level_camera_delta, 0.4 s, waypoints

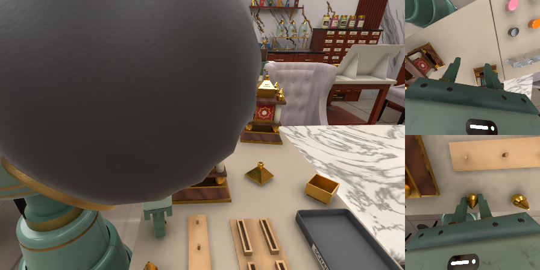R -83 370 331, 0 100 0, 24 0 -97, 25. L -13 136 770, 0 100 0, 52 0 86, 54. Base. Camera 386, 1 44 90, 100 -2 0

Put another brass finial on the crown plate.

R499476500500500500493 L500500500 B500500500
